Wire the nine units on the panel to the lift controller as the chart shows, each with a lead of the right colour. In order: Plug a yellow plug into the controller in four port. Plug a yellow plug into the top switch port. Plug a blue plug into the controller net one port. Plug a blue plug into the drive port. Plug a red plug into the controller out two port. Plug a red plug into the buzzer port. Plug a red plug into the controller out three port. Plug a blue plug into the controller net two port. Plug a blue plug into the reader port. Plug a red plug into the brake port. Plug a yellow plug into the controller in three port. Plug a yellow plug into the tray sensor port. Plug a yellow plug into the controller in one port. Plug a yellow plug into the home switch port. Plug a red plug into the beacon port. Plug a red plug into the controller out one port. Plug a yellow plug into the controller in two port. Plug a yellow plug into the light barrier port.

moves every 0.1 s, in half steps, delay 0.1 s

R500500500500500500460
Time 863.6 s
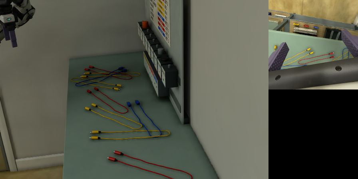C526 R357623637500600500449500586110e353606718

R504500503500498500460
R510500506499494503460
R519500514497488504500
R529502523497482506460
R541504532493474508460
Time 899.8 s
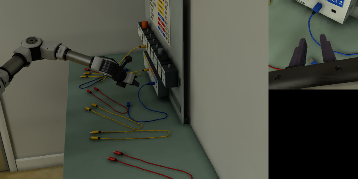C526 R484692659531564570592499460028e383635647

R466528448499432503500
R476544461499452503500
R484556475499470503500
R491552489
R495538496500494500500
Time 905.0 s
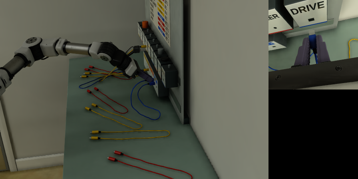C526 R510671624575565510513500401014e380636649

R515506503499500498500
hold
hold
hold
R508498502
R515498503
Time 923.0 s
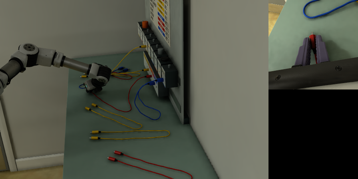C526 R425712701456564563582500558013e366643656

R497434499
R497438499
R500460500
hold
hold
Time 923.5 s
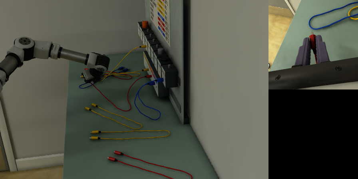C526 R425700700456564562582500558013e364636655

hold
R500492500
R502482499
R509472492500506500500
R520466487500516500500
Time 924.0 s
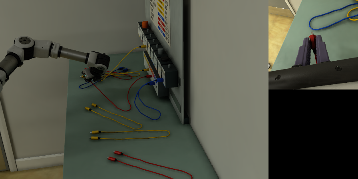C526 R426696699458564564583500555013e364634655

R540458473500532500500
R560450460500548500500
R583442440500568500500
R597440427500580500500e474476499
R607442417500588500500e472512511
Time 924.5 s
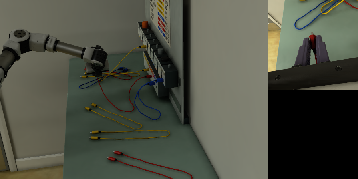C526 R445682686496564577600500505013e361625653

R612446414500590500500e473518513
R612448414500592500500e476504507
R610452413499592498500
R610460413499592498500
R612468414499592498500
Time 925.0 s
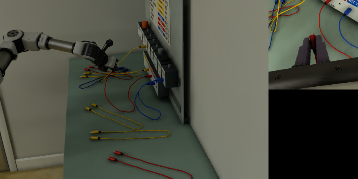C526 R470671666547564560578500438013e356627655

R607476417497590499500
R599482424499584498500
R592494439499570498500
R587502455499556498500
R585510475497536499500
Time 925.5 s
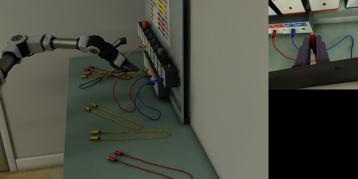C526 R495668649574565518523500403013e363634655

R577514491499520498500
R559514499500508500500
R539512501
R520508503
hold
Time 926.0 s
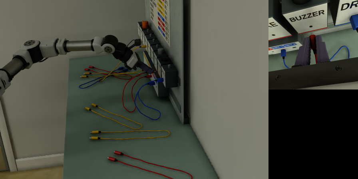C526 R509670647576565511514500401013e375639652

hold
hold
R507502501
R514504501
R515504503
R514502504
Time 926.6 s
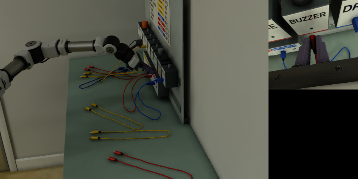C526 R511671648576565511514500401013e377640651

R512498505
R514498501
R514500501
R515500503
R518500504
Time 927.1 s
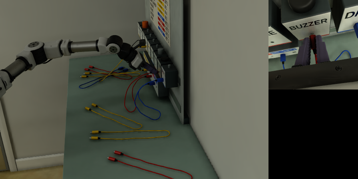C526 R513671648575565511514500401013e380640650

R521500504
R516500505
hold
R508500502
R503500501
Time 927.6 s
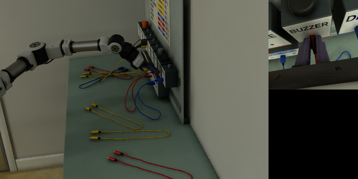C526 R514671648575566510514500401013e381640649

hold
hold
R503500501499500498515
hold
hold
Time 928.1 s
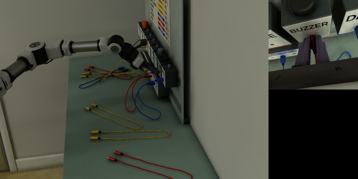C526 R514671648575565510514500401021e380641650

hold
R502500499
hold
R497498499
R485494497
R468486493
R447474488
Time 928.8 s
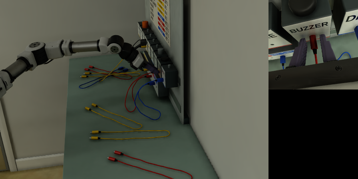C526 R513670648576564510514500401028e378639651

R435468482499496503500e444460515
R439476470499484510500
R454488450497472515500
R467502425493458525500
R469510400489444529500e572462453
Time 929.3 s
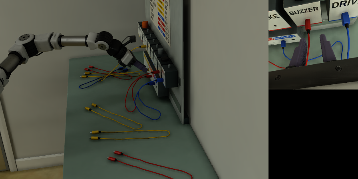C526 R499665639569570519527499404028e373627649

R466514379486430528500e601494443
R461522366482422526500e614504429
R458530361484418520500e611496415
R457532359487418514500
R455540358497416506500e597492395
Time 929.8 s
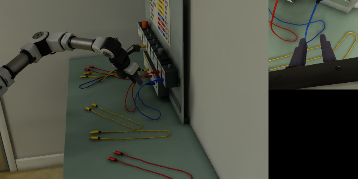C526 R490670608533585541579499439028e398625632

R456546357503416501500e593498384
R458550361515418498500
R460554367522418499500e585512349
R458558372529422502500e571504329
R458558381532426505500e553504317
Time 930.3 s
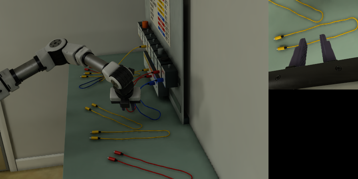C526 R480682573495580560600501507028e420626597

R466558400529438507500e535514326
R479560422525452507500e519526347
R489564451515470506500e514540398
R492568473508484502500e512548447
R495556491504494503500e508540482
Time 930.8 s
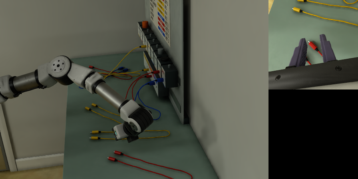C526 R473698552463565566587500549028e426634565

R499538498
R500518500500500500500
hold
hold
hold
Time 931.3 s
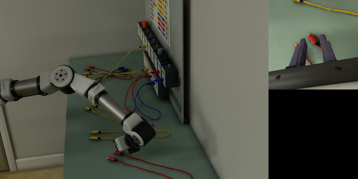C526 R473705552461564566586500550028e427637563

R491510512500500500511
R480520522
R477526529
R481526524
R489526513500498500500
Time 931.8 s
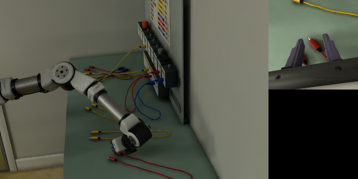C526 R469709556462564567586500550039e427636569

R494524506
R498522501
R500520500
R502516499
R502512499
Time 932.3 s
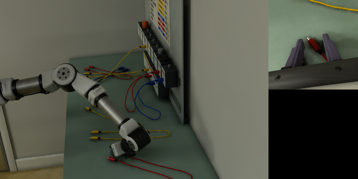C526 R468715557461564566586500551039e428639569

hold
hold
hold
R500504500497500499461
hold
hold
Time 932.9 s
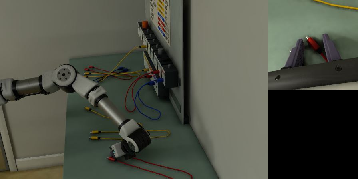C526 R468715557461565566586500551037e428639570

R500504500500500500500
hold
hold
hold
hold
R499486503
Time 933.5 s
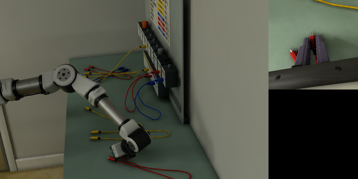C526 R468715557461564566586500551013e428639569

R499464503
R497430504
R498410505500502500500
R503414514497506499500
R507434524495510498500
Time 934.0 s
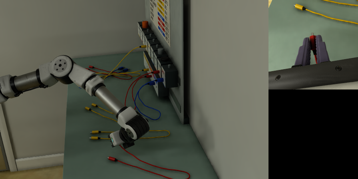C526 R468699558463565566587500549013e425628573

R509454545491518496500
R512464562487526493500e471446571
R516464585483534494500e462448599
R520462601478542494500e452462628
R521462619476550495500e441484657
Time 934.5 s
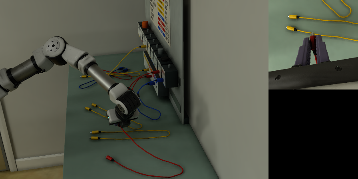C526 R472687579486576563598500521013e416615593

R522464630477554497500e430510670
R524464640478556498500e419526662
R527466646482558501500e411530644
R527472646486558503500e412544625
R526480644492558502500e415542603
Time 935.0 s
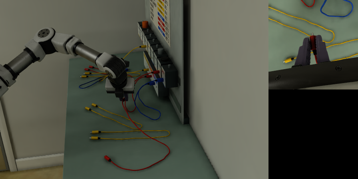C526 R478679611512586550597500476013e396621632

R527494641496558500500
R527500638502560499500
R528510636507560496500
R528518636509558492500
R527526638511558487500
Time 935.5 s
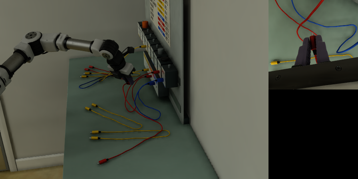C526 R484680647537584539573500431013e376630649

R528528640511558482500
R528532631513558479500
R528534620512554477500
R523536606511546478500
R520536597507540480500
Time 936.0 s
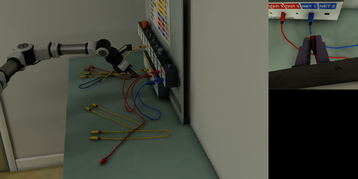C526 R491687679565572523533500406013e362647658

R523534577504532482500
R530536554502524487500
R541542532502514492500
R546546520502508495500
R540540510
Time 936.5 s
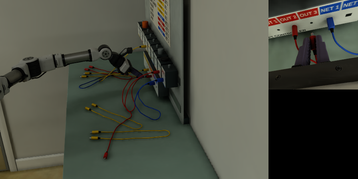C526 R500698693576564510514500401013e369662656

R527528503
R513512499
hold
hold
hold
R511500499
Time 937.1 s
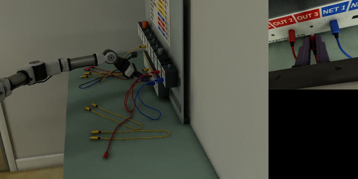C526 R502701693576564511514500401013e374664654

R520498498
R520498498
R514498501
R511500503
R510500501
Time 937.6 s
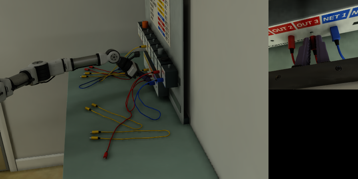C526 R506701694576564511514500401013e379664652

R511500499
R511500499
hold
hold
hold
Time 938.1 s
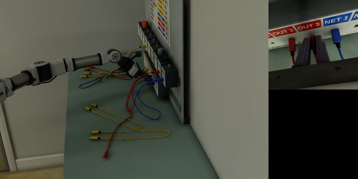C526 R507701694575565511514500401013e380664651

R511500499
R515500498
R518500499
R520500498
R515500498
hold
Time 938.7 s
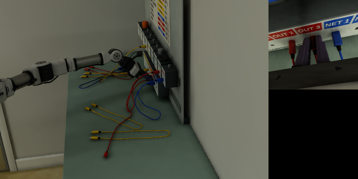C526 R509701694575565511514500401013e383663649

R510500497
R505502497
hold
hold
R505502497500502500515
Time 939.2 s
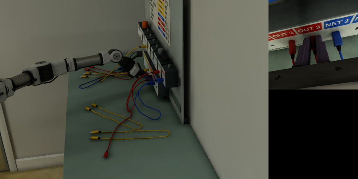C526 R509701694576565511514500401013e382664650

hold
hold
R503502498
R499500498
R488490500
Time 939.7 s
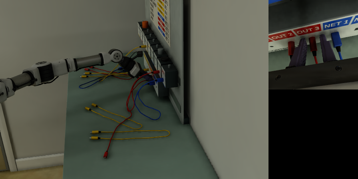C526 R509701693576565510514500401028e382664650

R472474500
R452456500
R437444494
R423440493
R410438491
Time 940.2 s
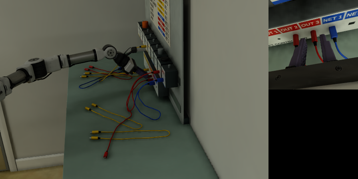C526 R496690692576564511514500401028e367658657

R391438494
R377436493
R365440493
R363446492
R361458493
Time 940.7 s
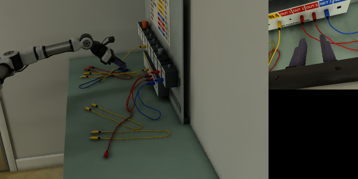C526 R469676691576564511514500401028e335651661

R363470492
R373480494
R388488492
R418496493
R450500496
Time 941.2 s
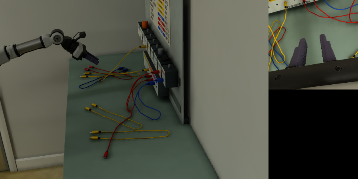C526 R436670688576564511514500401028e307652655

R478502498
hold
R500500500500500500500
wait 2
B501503500
B504508500
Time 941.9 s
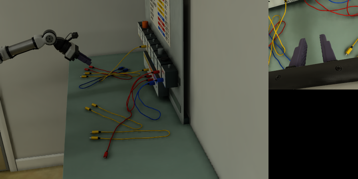C526 R433670688576564511514500401028e305653655

B507514500
B511519500
B513524500
B516529500
B518533500
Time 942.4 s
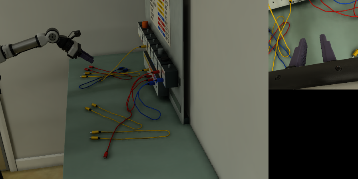C526 R436670697576564511514500401028e309653666

B520537500
B521540501
B522543501
B523544500
B524545500
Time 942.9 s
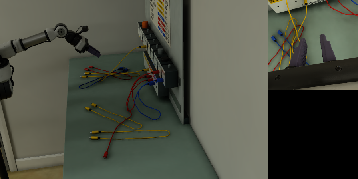C526 R445670722576564511514500401028e317653688

B525545500
B524545500
B523543500
B522541501
B520538501
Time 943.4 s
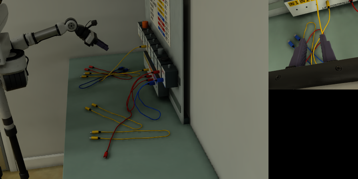C526 R453670746576564511514500401028e325653712

B519535500
B516531500
B514526500
R499500498 B511521500
B509516500
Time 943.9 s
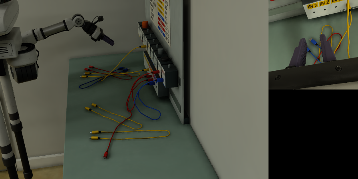C526 R459670761576565511514500401028e331653728

B506510500
B503505500
hold
hold
hold
